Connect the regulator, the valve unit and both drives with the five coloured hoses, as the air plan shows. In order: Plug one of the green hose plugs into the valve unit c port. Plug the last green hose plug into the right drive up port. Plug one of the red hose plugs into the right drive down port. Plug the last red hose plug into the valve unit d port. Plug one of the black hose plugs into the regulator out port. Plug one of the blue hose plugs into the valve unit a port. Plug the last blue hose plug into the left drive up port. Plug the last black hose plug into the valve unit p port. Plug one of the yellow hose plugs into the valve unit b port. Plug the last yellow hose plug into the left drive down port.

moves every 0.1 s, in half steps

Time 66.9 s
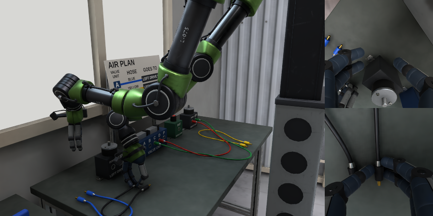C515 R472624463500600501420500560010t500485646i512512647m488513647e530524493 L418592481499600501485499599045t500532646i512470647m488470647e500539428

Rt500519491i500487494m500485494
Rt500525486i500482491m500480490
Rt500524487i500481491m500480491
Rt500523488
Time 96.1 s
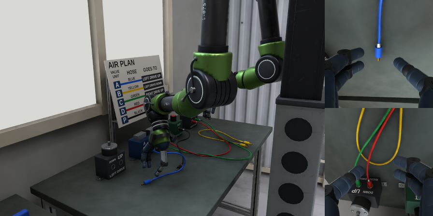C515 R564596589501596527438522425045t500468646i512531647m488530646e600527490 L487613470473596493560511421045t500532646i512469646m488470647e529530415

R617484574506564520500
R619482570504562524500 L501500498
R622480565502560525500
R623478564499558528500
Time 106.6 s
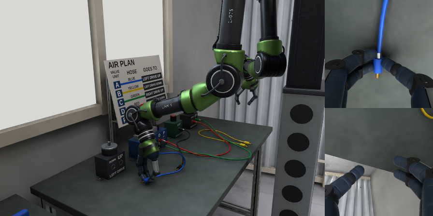C515 R614588617485596525401485499045t500468646i512531647m488530646e607526517 L483622470492600502565507424007t500512644i512489646m488487646e547530451

L498448503509526534500
L491458511502550523500
L479474517495568511500
L473486523488582504500
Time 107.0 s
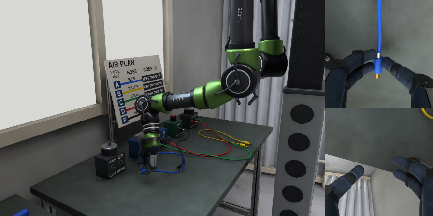C515 R615588617485596525401485499045t500468646i512531647m488530646e607526517 L481615472481598508538514408007t500512644i512489646m488487646e557529446

L470490524486588500500
L473490523486588500500
L474490521488588500500
L476490522490588501500
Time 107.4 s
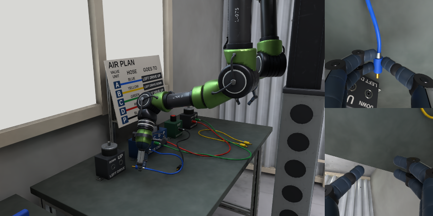C515 R615588617485596525401485499045t500468646i512531647m488530646e607526517 L476613476486599509485507401007t500512644i512489646m488487646e556530446

L473490523490588501500
L464496526493578493500
L456504531494564484500
L450512532496540476500
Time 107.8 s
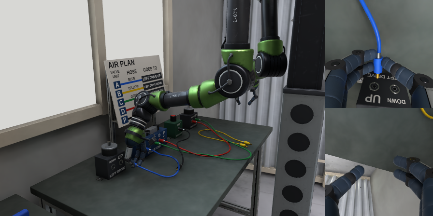C515 R615588617485596525401485499045t500468646i512531647m488530646e607526517 L470613481496600509444505417007t500512644i512489646m488487646e553530447

L454516530496520476500
L471512519499506483500
L487504508
hold
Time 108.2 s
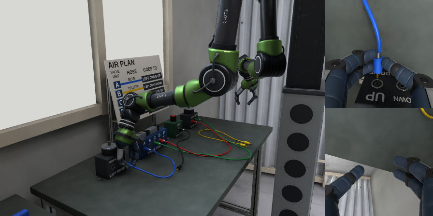C515 R614588617485596525401485499045t500468646i512531647m488530646e607526517 L465616484507599508440510420007t500512644i512489646m488487646e543529453

hold
hold
hold
L492498505498500499500
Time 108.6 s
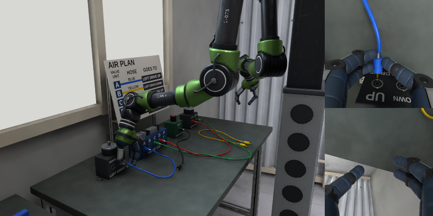C515 R615588617485596525401485499045t500468646i512531647m488530646e607526517 L465615484506599508441510420007t500512644i512489646m488487646e543529453

L487498508498500496500
L486496510
L490498508
L491498506
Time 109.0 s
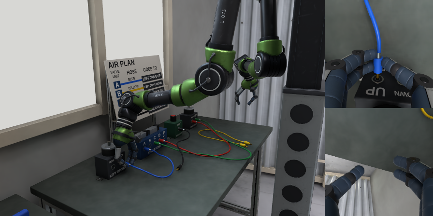C515 R615588617485596525401485499045t500468646i512531647m488530646e607526517 L462615486508599507441510420007t500512644i512489646m488487646e539529455

L491498506
L491498506
L491500506
L488498507
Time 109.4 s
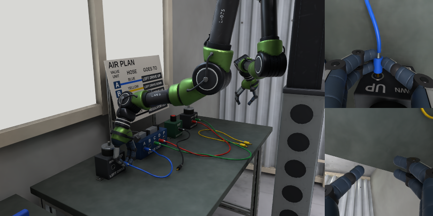C515 R615588617485596525401485499045t500468646i512531647m488530646e607526517 L461615487508599507441510420007t500512644i512489646m488487646e537529456

L487498508
hold
L491498506
hold
hold
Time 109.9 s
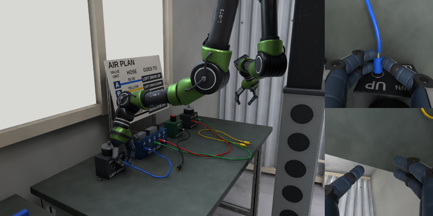C515 R615588617485596525401485499045t500468646i512531647m488530646e607526517 L460615487509599507441510420007t500512644i512489646m488487646e536529457

L487496508
L480494513
L474492519
L469492522
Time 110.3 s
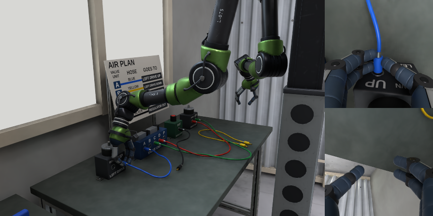C515 R615588617485596525401485499045t500468646i512531647m488530646e607526517 L459615488509599506441510420007t500512644i512489646m488487646e535528458

L466492523
L468492520
hold
L471492519
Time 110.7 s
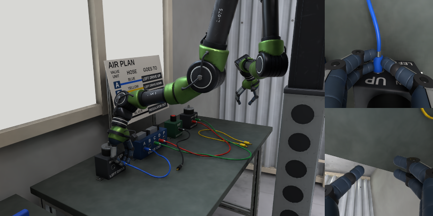C515 R615588616485596525401485499045t500468646i512531647m488530646e607526517 L458615488510599506441511420007t500511644i512488646m488487646e532528459

L480494513
L488496507
L496498502
L501500498
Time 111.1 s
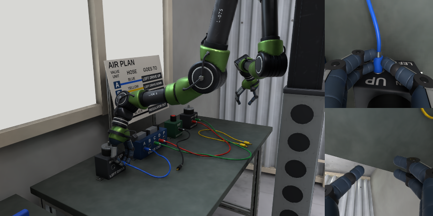C515 R615588617485596525401485499045t500468646i512531647m488530646e607526517 L459615488509599506440510420007t500511644i512488646m488487646e534528458

L504502498
L507502497
hold
hold
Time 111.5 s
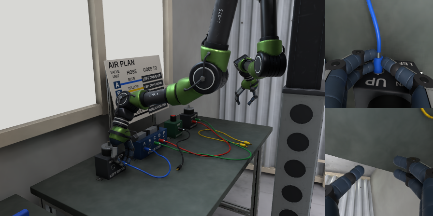C515 R615588617485596525401485499045t500468646i512531647m488530646e607526517 L459615488508599507441510420007t500511644i512489646m488487646e535528458

hold
L504500498t500481491i500515493m500517493
L503498499t500492496i500506496m500508496
Lt500505501i500495500m500497500
Lt500509502i500492501m500493501
Lt500510502i500491501m500493501
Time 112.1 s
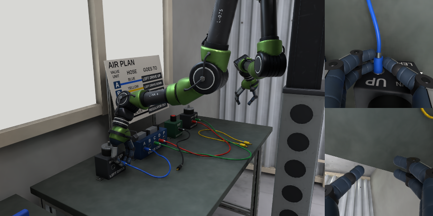C515 R615588617485596525401485499045t500468646i512531647m488530646e607526517 L459615488508599507441510420014t500515644i512485646m488484646e536528458

hold
Lt500503500i500498500m500498500
L501496498
L501482496t500499500
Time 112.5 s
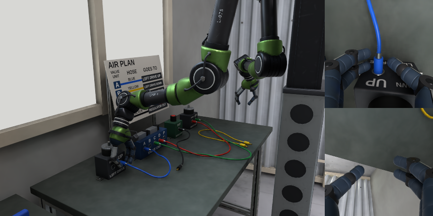C515 R615588617485596525401485499045t500468646i512531647m488530646e607526517 L459615488508599507441510420025t500522645i512480647m488480647e536528458

L505464492499500504500t500504500i500496500m500496500
L524448482501498520500t500510500i500490500m500490500
L544442476504494538500
L571448475510478547500
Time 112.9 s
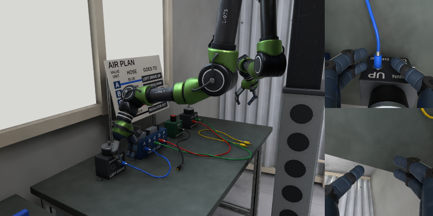C515 R614588617485596525401485499045t500468646i512531647m488530646e607526517 L462608486498600507441505419040t500529645i512472647m488473647e545530452

L587460483515458543500
L591478495521438526500
L587492509525426509500
L583502516527422496500
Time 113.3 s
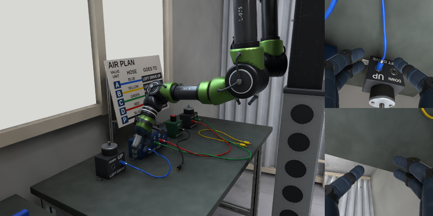C515 R615588617485596525401485499045t500468646i512531647m488530646e607526517 L476602485476596513468505405045t500532645i512470647m488470647e560529441

L582508518528420490500
L583512519529420485500
L584516517528418483500
L587520516526418479500
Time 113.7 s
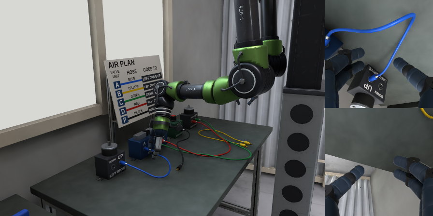C515 R615588617485596525401485499045t500468646i512531647m488530646e607526517 L488604488474595517510520402045t500532645i512470647m488470647e562528437

L584524517525418476500
L583528519522420474500
L582530518521420471500
L577530517519426472500
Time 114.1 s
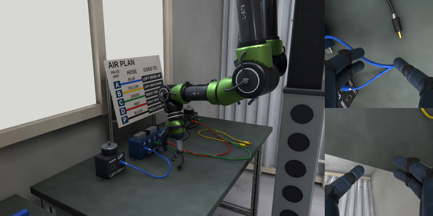C515 R615588617485596525401485499045t500468646i512531647m488530646e607526517 L505609492478596519562528427045t500532645i512470647m488470647e564527434

L569528514516432475500
L556522513511446479500
L542518508508460484500
L526510505507478490500
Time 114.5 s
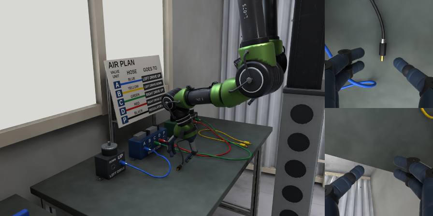C515 R615588617485596525401485499045t500468646i512531647m488530646e607526517 L515613494483597519586524455045t500532645i512470647m488470647e566527433

hold
hold
L500500500
hold
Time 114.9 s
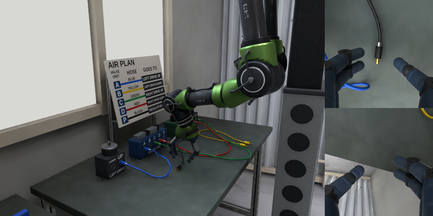C515 R615588617485596525401485499045t500468646i512531647m488530646e607526517 L517613494485597520588523459045t500532645i512470647m488470647e566527432

hold
hold
L497508505492500495500t500495500i500505500m500506500
L493518510483500489500
L489530517476502482500t500495500i500505500m500506500
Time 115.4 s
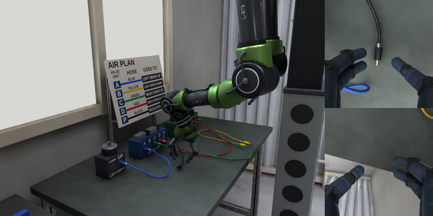C515 R615588617485596525401485499045t500468646i512531647m488530646e607526517 L516615495488598515589517458037t500528645i512474647m488475647e564528435

L488536518473502480500t500495500i500505500m500505500
L489536517476502482500t500499500i500501500m500501500
L493534510483500489500t500493498i500506498m500506498
L499530502490500493500t500498500i500502500m500501500
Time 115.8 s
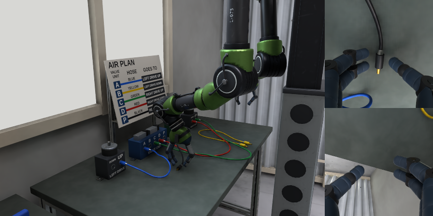C515 R615588617485596525401485499045t500468646i512531647m488530646e607526517 L514622498498600502590502456027t500523645i512478646m488479646e553530446

L501526498493500496500t500493498i500505499m500506498
L502516497t500488496i500509498m500510497
Lt500501501i500499501m500499501
L501502498i500497501
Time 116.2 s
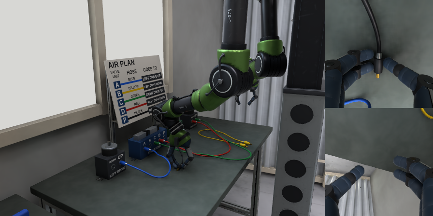C515 R615588617485596525401485499045t500468646i512531647m488530646e607526517 L515625497500600500590500456017t500517644i512483645m488484645e550530448

Lt500502503i500501502m500500502
Lt500498501i500503501m500503501
Lt500496501
Lt500495500i500505500m500505500
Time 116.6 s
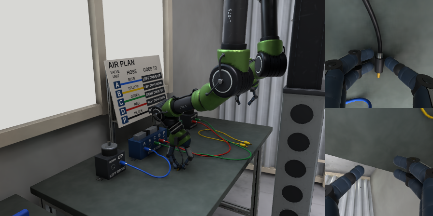C515 R615588617485596525401485499045t500468646i512531647m488530646e607526517 L515624497500600500590500456016t500517646i512484647m488485647e550530448

Lt500495500i500505500m500505500
Lt500495500i500505500m500505500
Lt500500499i500505500m500501500
Lt500499499i500501499m500502499
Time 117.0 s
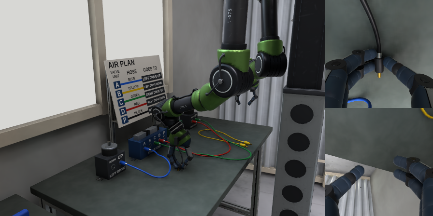C515 R615588617485596525401485499045t500468646i512531647m488530646e607526517 L514624497500600500590500456011t500516646i512489647m488488647e550530448

Lt500489496i500507497m500508497
Lt500479491i500513494m500514494
Lt500474487i500519491m500520491
hold
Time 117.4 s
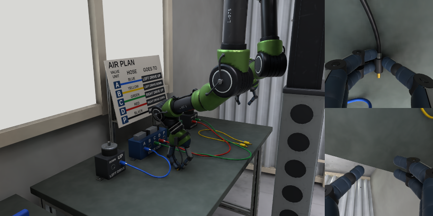C515 R615588617485596525401485499045t500468646i512531647m488530646e607526517 L514624498500600500590500456007t500513644i512489646m488488646e550530448

hold
L502488497510500507500t500477488
L504470498520502513500
L504452505529510521500
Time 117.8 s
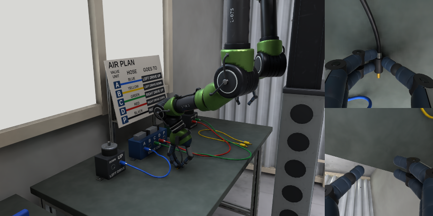C515 R615588617485596525401485499045t500468646i512531647m488530646e607526517 L514622498495600507589507455007t500512644i512489646m488488647e553530445

L503442517530522524500
L505448537524544523500
L505458558513564520500
L504468574504578519500
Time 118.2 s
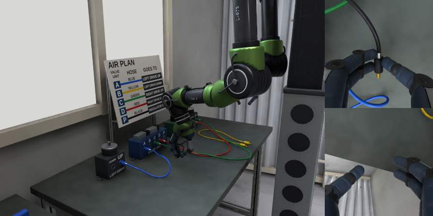C515 R615588617485596525401485499045t500468646i512531647m488530646e607526517 L515613505486597522571525435007t500512644i512489646m488488647e559529437

L504472582500582522500
L504476582497584519500
L505482580494584520500
L505488580492584519500
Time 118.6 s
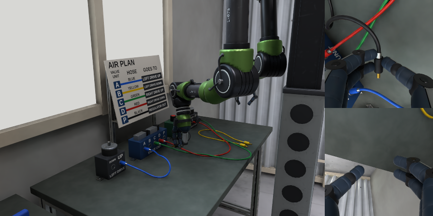C515 R615588617485596525401485499045t500468646i512531647m488530646e607526517 L515609519487596526527529408007t500512644i512489646m488488647e552530443

L505492580489582517500
L505500580486582515500
L502506580484582513500
L502510580483584511500
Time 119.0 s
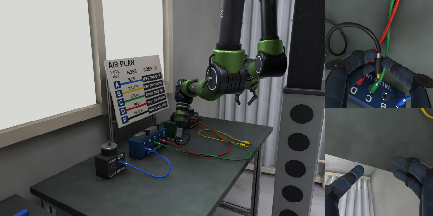C515 R615588617485596525401485499045t500468646i512531647m488530646e607526517 L516610534491597524477521405007t500512644i512489646m488488647e548530455

L501512579483582508500
L491516576481572500500
L478522570481556492500
L466522556482534488500
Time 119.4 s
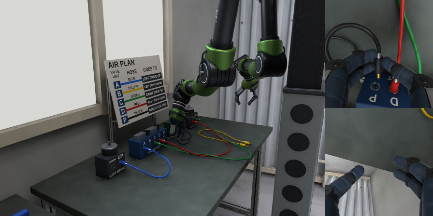C515 R615588617485596525401485499045t500468646i512531647m488530646e607526517 L514613547501599514440512421007t500512644i512489646m488488647e544527472

L463520538484516487500
L474510519488506492500
L487504506
L498498499498500499500
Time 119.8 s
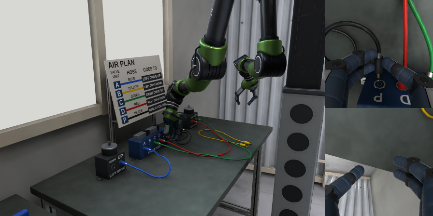C515 R615589617485596525401485499045t500468646i512531647m488530646e607526517 L509615551506600508437510423007t500512644i512489646m488488647e539523484

hold
hold
hold
hold
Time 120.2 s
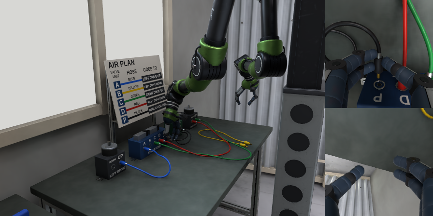C515 R615588617485596525401485499045t500468646i512531647m488530646e607526517 L509615550506599508437510423007t500512644i512489646m488488647e539523484

L491500503498498499500
L483498508
L480496509499498497500
L483498508
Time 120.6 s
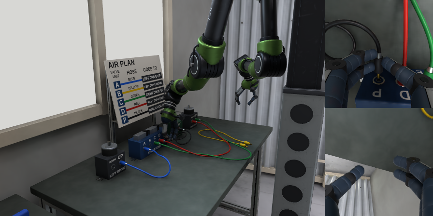C515 R615588617485596525401485499045t500468646i512531647m488530646e607526517 L507615552508599507438510422007t500512644i512489646m488488647e538521487

L487498506
L490498508
L491498506
L490498505
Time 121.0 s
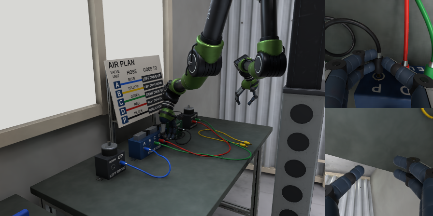C515 R615588617485596525401485499045t500468646i512531647m488530646e607526517 L505615553508599507438510422007t500512644i512489646m488488647e536520489

L488498507
L486498507
hold
hold
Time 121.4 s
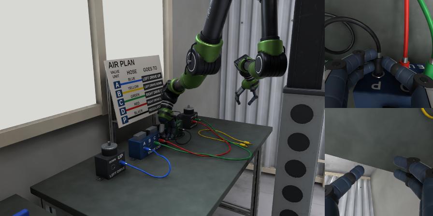C515 R615588617485596525401485499045t500468646i512531647m488530646e607526517 L504615554508599507438510422007t500512644i512489646m488488647e535519491

hold
L487498508
L480496513
L474496519
L469494522
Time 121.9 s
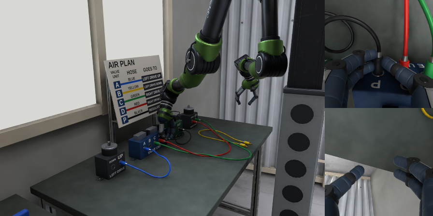C515 R615588617485596525401485499045t500468646i512531647m488530646e607526517 L503615554508599506438510422006t500512644i512489646m488488647e534518493

L469496522
L470496521
L470496521
hold
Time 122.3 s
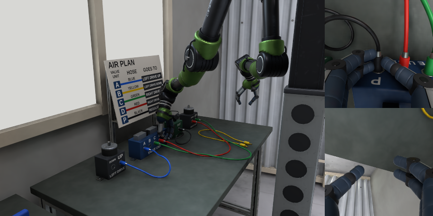C515 R616588616485596525401485499045t500468646i512531647m488530646e607526517 L502615555509599505438510422006t500511644i512488646m488487647e533516495

L494504501500500500500
hold
hold
hold
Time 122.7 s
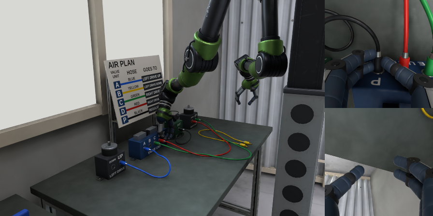C515 R615588617485596525401485499045t500468646i512531647m488530646e607526517 L502615554510599505438510422006t500511644i512488646m488487647e533517494

hold
L493500503
hold
L494500501
